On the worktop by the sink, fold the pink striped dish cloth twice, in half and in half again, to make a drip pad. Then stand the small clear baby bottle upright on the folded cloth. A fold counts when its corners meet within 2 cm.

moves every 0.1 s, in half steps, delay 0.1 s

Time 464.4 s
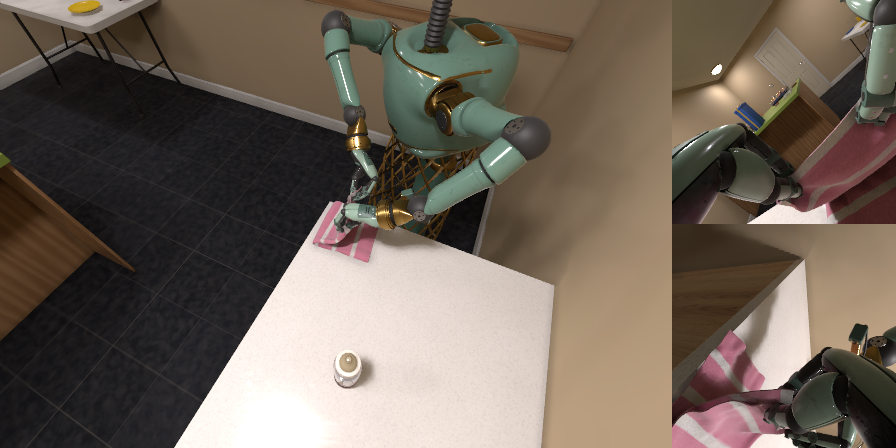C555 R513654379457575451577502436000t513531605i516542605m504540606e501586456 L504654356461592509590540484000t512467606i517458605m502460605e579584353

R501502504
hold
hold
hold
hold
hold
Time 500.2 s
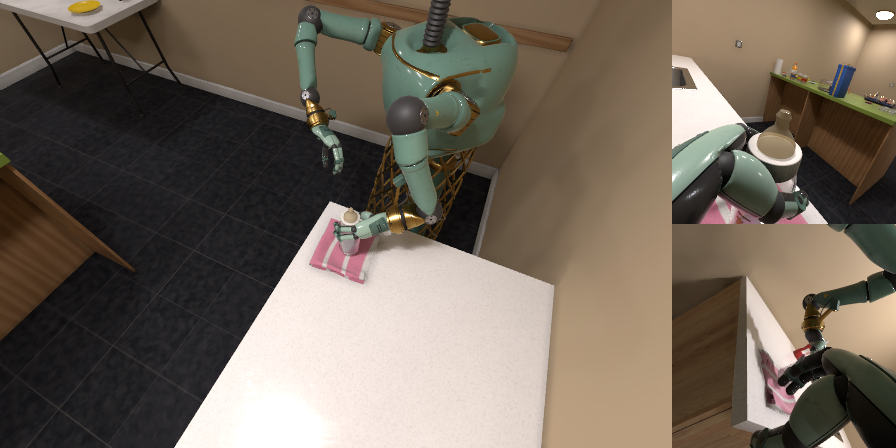C555 R497659411498590456554464424050t513508604i518571605m503571605e484596491 L504652357434551555565503576025t513478604i518443604m503439604e533585367

L503506503
L503506503
L501506504
L501506504
L503504503
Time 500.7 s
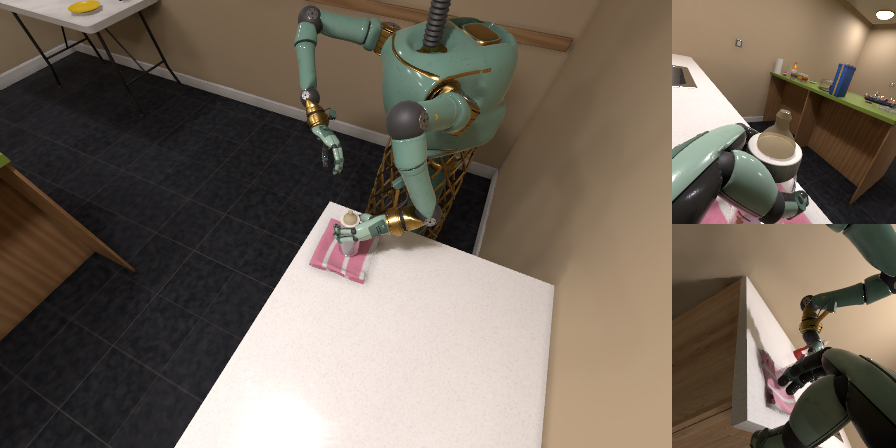C555 R497659411498590456554464424050t513508604i518571605m503571605e484596491 L504653357434551555565503576025t513478604i518443604m503439604e533587367

L503504503
L503506503
L501506502
L501506502
L501506504
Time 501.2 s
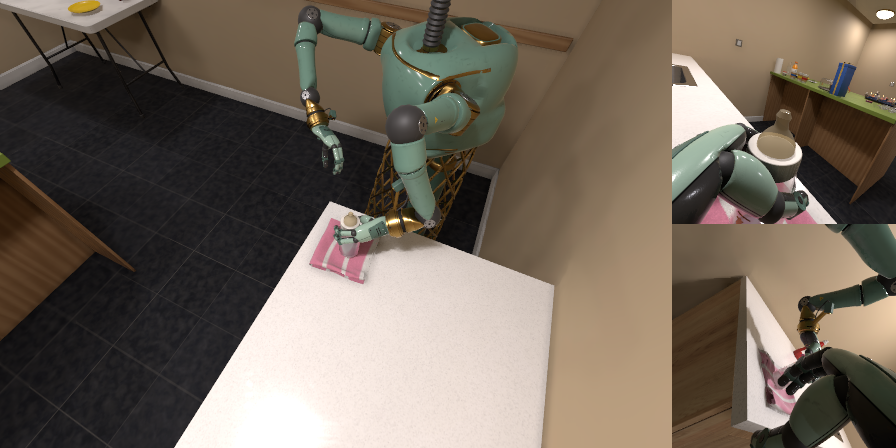C555 R497659411498590456554464424050t513508604i518571605m503571605e484596491 L504655357434551555565503576025t513478604i518443604m503439604e533588366

L503508503t500488497
L501500502
L501498502
hold
hold
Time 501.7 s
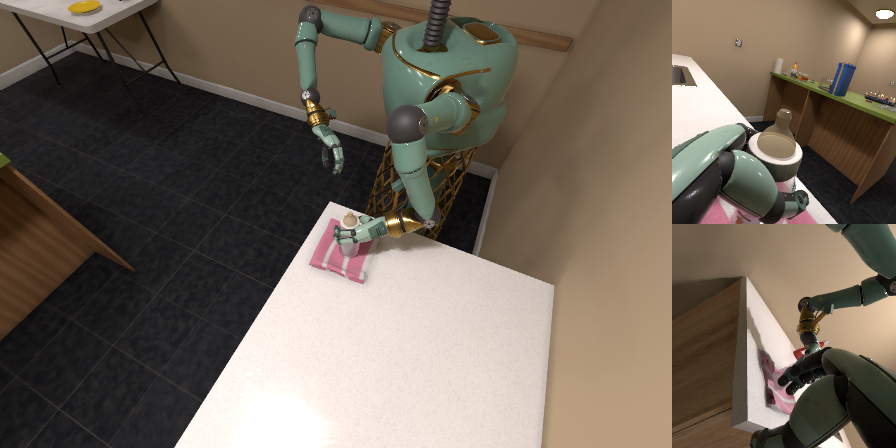C555 R497659411498590456554464424050t513508604i518571605m503571605e484596490 L504655357434551555565503576024t513478603i518443604m504439604e533589366

hold
hold
hold
Lt500493499i500503500m500503500
Lt500499500i500501500m500501500
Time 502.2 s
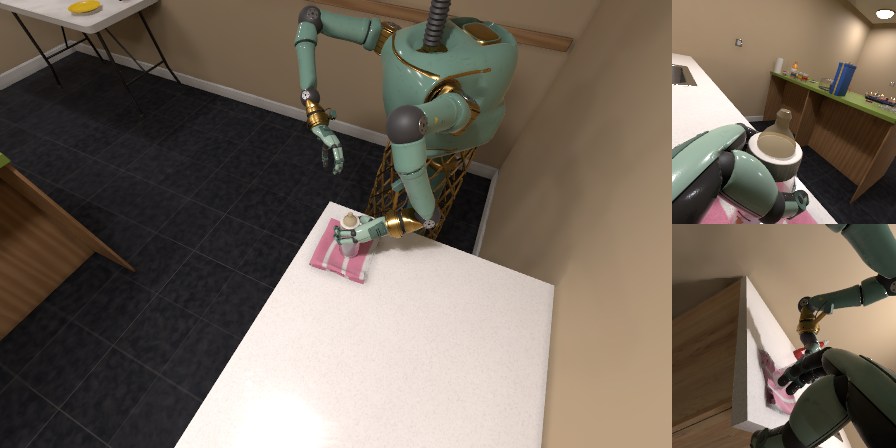C555 R497659411498590456554464424050t513508604i518571605m503571605e484596491 L504655357434551555565503576024t513478603i518443604m503439604e533588366

Lt500501500i500499500m500499500
Lt500502500i500498500m500497500
Lt500502500i500496500m500496500
Lt500502500m500496500
Lt500502500i500497500m500499500
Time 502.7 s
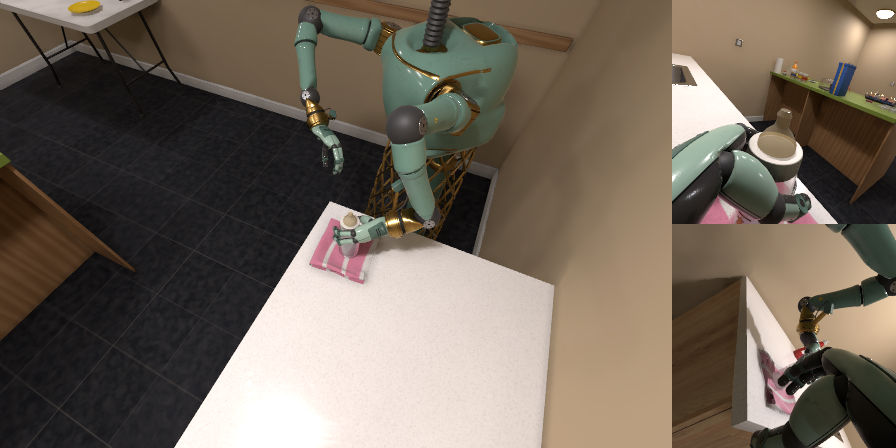C555 R497659411498590456554464424050t513508604i518571605m503571605e484596491 L504655357434551555565503576031t514482604i518440604m503436605e533588366

hold
hold
Lt500502500i500498500
Lt500503500i500497500m500499500
Li500497501
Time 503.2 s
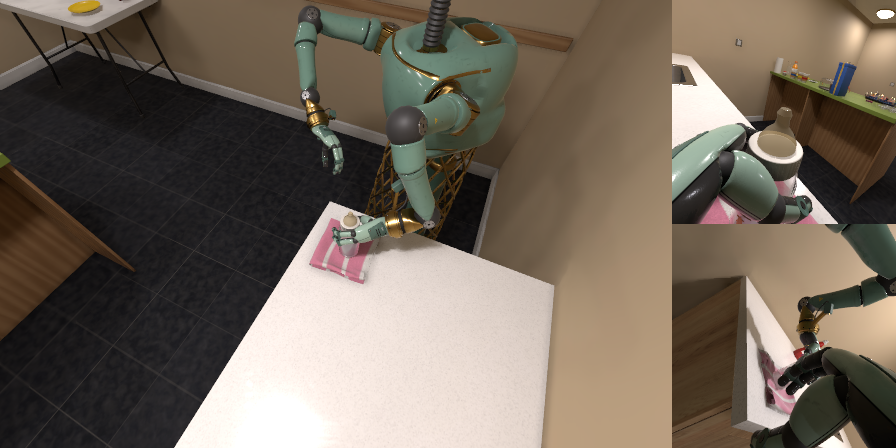C555 R497659411498590456554464424050t513508604i518571605m503571605e484596491 L504655357434551555565503576035t513484604i518437604m503435605e533588366

Lt499508501i500493501m500494501
Lt499510501i499491501m500492501
Lm500493500
hold
hold
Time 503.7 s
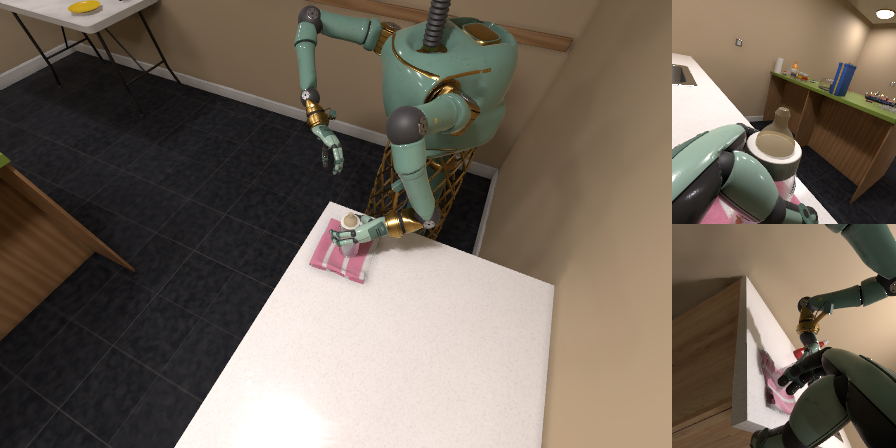C555 R497659411498590456554464424050t513508604i518571605m503571605e484596491 L504655357434551555565503576054t512494605i518427606m503428606e533588366

Lm500499500
Lt500508499i500492499m500492500
Lt500509499i500491499m500491500
Lt500507500i500493500
hold
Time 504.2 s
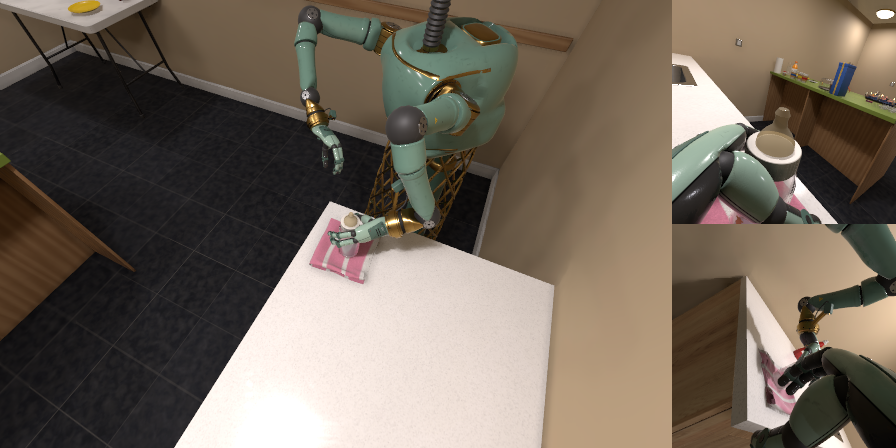C555 R497659411498590456554464424050t513508604i518571605m503571605e484596491 L504655357434551555565503576068t512500604i517420605m503420605e533588366

hold
hold
Lt501507499i500494499m500493500
hold
Li500495499
hold
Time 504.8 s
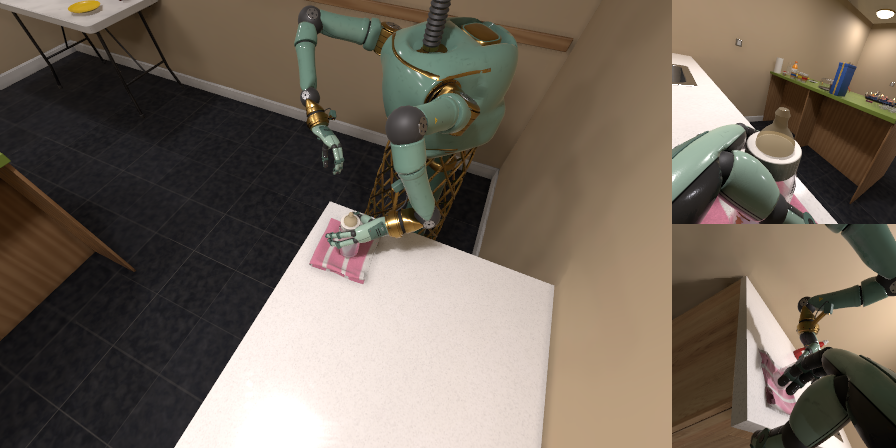C555 R497659411498590456554464424050t513508604i518571605m503571605e484596491 L504655357434551555565503576081t513508604i517412605m503412605e533588366

Lt500501500
hold
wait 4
L513494494
L525486485
L536480475
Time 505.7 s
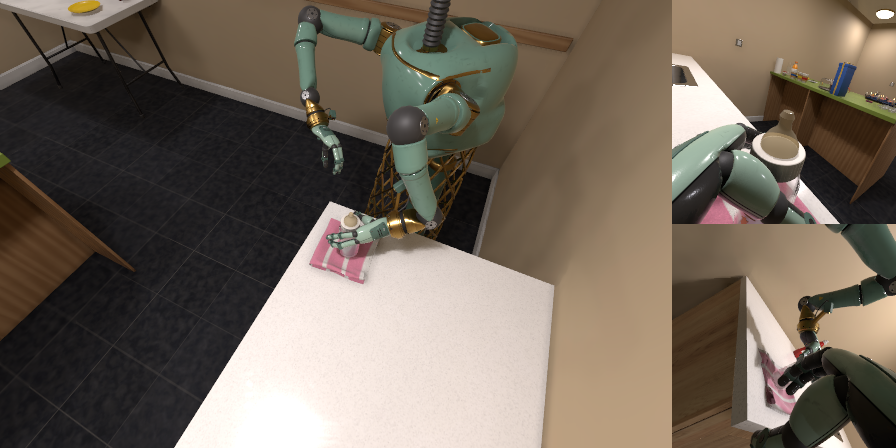C555 R496659411498590456554464424050t513508604i518571605m503571605e484596491 L505655355434551555565503576081t513511603i517411604m503411605e533588365

L544476468
L546472463
L546472463
L541470460
L536468456e535488484
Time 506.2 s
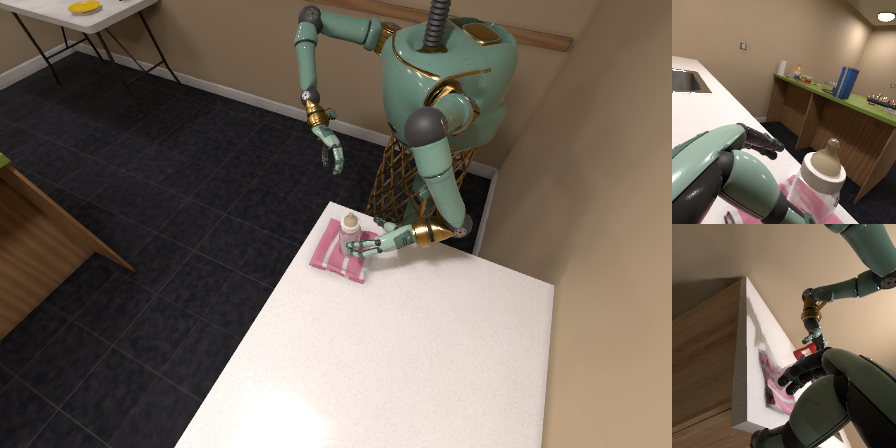C555 R497659411498590456554464424050t513508604i518571605m503571605e484596491 L517648345434551555565503576081t513511603i517411604m503411605e540586361

L531470454
L528470452
L522474461
L516480471
L508488487
